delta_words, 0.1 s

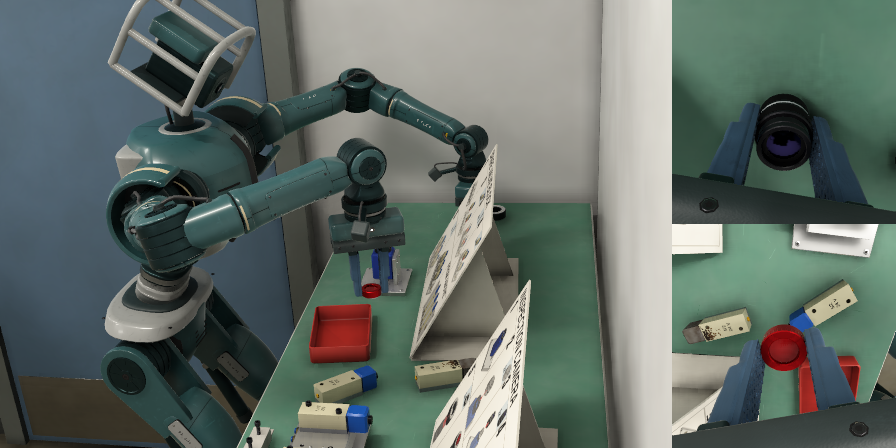R -4 688 1339, 0 100 0, -99 0 -13, 31. L 240 894 1991, 0 100 0, 42 0 91, 36. Base. Camera 1740, -3 40 92, 100 9 0

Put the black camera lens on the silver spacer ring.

R right 0 close 10 L up 9 close 10 B500500500
